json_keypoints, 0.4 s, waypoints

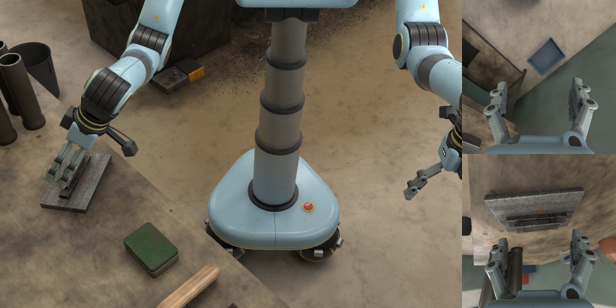R 505 -499 65, -2 -54 -84, 99 -15 7, 104. L 616 241 100, 0 0 -100, 0 100 0, 104. Camera 1181 -143 799, -69 -1 -72, -2 100 0
{"right": {"points": [507.4, -434.9, 166.0, 444.3, -490.3, 60.3, 566.3, -508.6, 69.4]}, "left": {"points": [616.3, 240.5, 220.0, 616.2, 302.6, 100.0, 616.2, 178.6, 100.0]}}

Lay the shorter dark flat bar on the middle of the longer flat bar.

{"right": {"points": [490.2, -425.9, 234.6, 449.4, -492.7, 124.6, 567.0, -508.3, 160.1]}}
